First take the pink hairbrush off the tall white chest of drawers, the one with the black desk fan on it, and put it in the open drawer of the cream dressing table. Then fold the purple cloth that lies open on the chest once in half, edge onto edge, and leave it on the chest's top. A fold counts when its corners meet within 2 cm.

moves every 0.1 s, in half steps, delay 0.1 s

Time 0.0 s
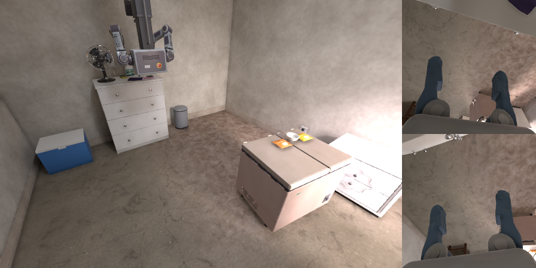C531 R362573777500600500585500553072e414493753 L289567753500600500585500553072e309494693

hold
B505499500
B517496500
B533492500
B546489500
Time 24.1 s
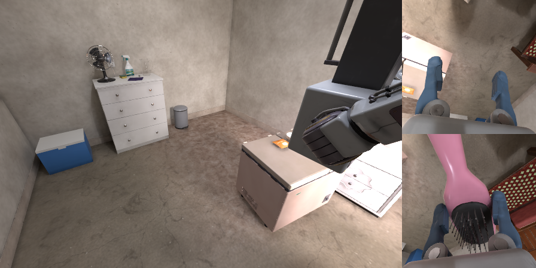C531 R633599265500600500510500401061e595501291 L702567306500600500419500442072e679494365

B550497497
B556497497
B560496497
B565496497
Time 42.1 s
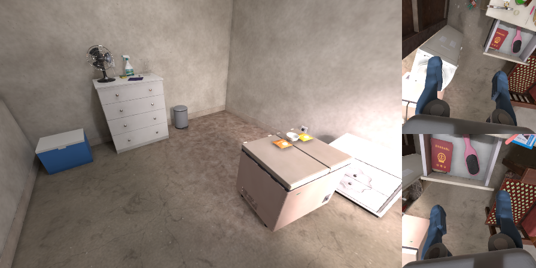C531 R697610140500600500446500416072e659513166 L773578176500600500416500446072e753506237

R500464500e505458494 L500464500e502454496
R500478500 L500478500
hold
hold
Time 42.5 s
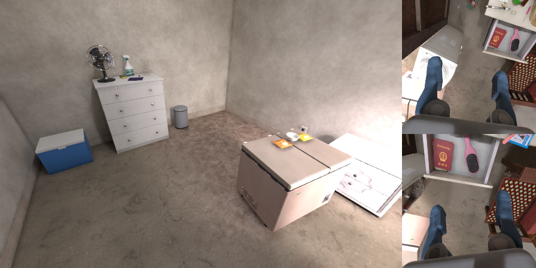C531 R697604140500600500446500416072e660506165 L774572176500600500416500446072e753499236

hold
hold
hold
B493500500
B482499500
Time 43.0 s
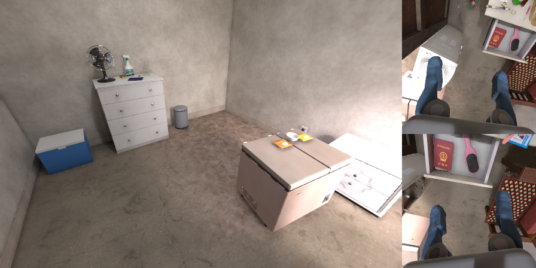C531 R697603140500600500446500416072e660505165 L773571176500600500416500446072e753498236

B468498500
B456497499
B446497499
B439496499
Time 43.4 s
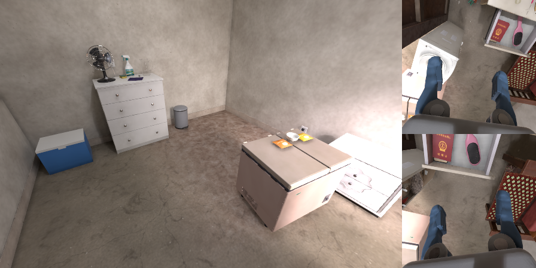C531 R689603151500600500446500416072e653505174 L765571187500600500416500446072e747498246

B434496500
B433496500
B435496500
B439496499
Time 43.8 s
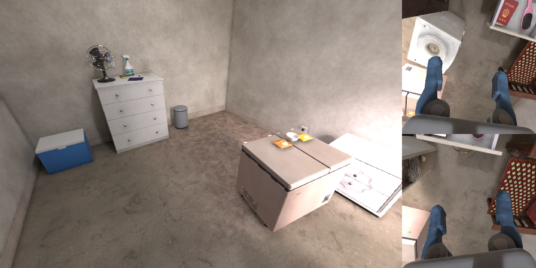C531 R673603173500600500446500416072e637505196 L749571210500600500416500446072e731498267

B446497499
B456498499
B469498500
B482499500
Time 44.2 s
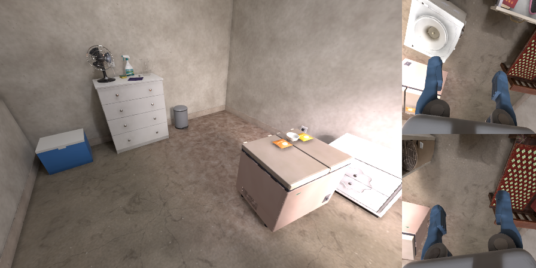C531 R660604191500600500446500416072e624505214 L737572227500600500415500447072e718498285

B493499499
B495497494
B491493485
B483488475
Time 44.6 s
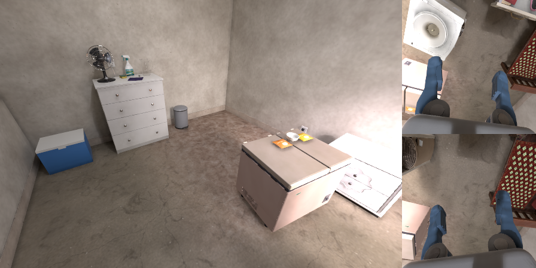C531 R657603193501600500445500416072e620505219 L734571228500600500415500447072e714498289

B475484466
B469481457
B463478449
B458475441
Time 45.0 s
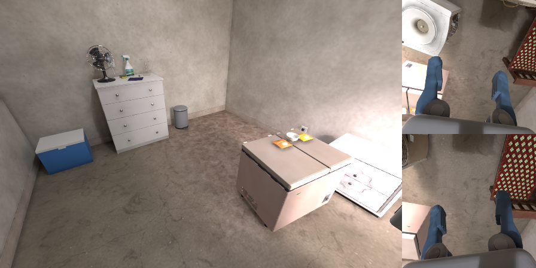C531 R635603198500600500437500423072e603505226 L715571225500600500410500457072e704498287

B453472435
B449469429
B446467424
B443466420
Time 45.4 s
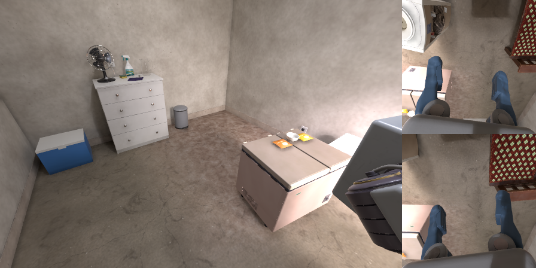C531 R596603213501600500423500436072e572505246 L680571225500600500403500475072e682498288

B440465417
B438465415
B438464413
B438464413
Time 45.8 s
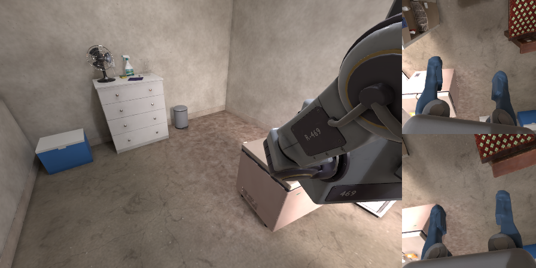C531 R553603243500600500410500456072e538505279 L637571234500600500400500498072e655498294

B439465415
B440466417
B443467420
B446468424
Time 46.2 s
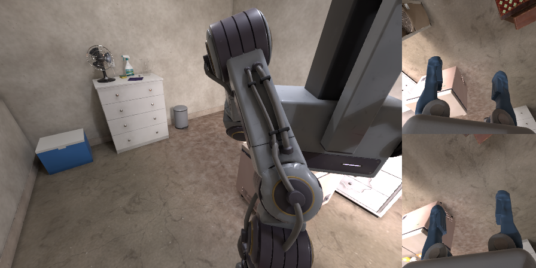C531 R518603282501600500402501479072e512505321 L598571253500600500403500522072e629498307

B450470430
B454472436
B459475442
B464478449
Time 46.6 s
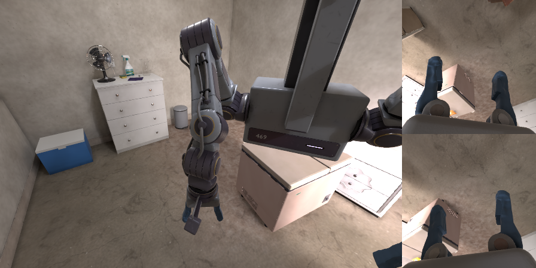C531 R497603319501600500400501499072e499505360 L570571275500600500409500541072e611498323

B470481458
B477485467
B484489476
B490493484
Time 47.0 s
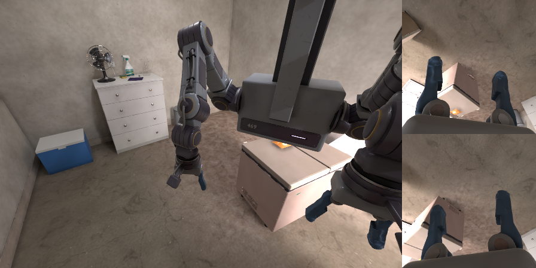C531 R489603343500600500401500510072e495505386 L556571291500600500414500551072e601498335

hold
B500495494
B502489487
B502481476
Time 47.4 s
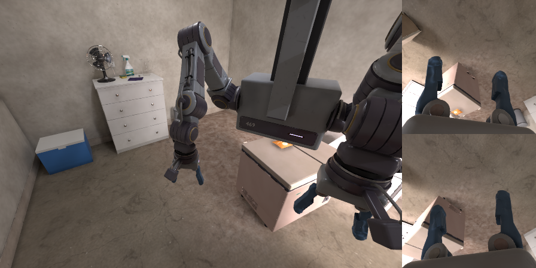C531 R487603347501600500401501513072e494505391 L552571293500600500416500554072e598498337

B503473467
B504465458
B504458450
B504452442
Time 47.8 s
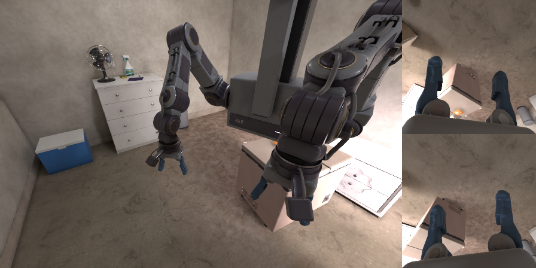C531 R471603361500600500403500523072e485505403 L531571301500600500421500562072e584498340

B504447435
B504442429
B505438424
B505435420
